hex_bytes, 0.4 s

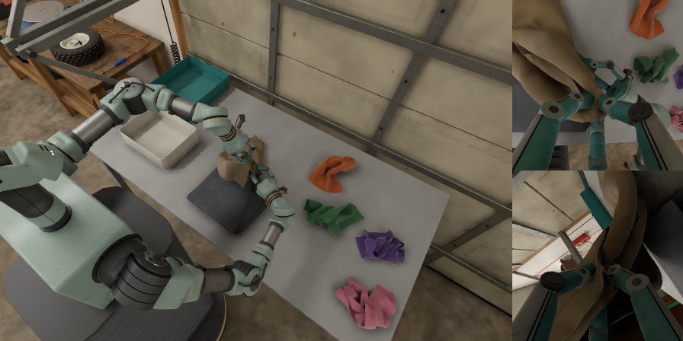R -7 995 676, -45 12 89, -79 42 -45, 2, tips 0 -11 148, 6 5 148, -7 6 148. L -37 857 644, 38 92 10, 92 -39 11, 3, tips 0 6 147, 10 -7 148, -9 -6 148. Base. Camera 1959, 0 83 56, 100 0 0

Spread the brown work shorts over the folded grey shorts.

7E47D27EA800800800F458008427D67A87CC7BA8477CE7BB800800800800800800A5E800800800800800800800800800800800800
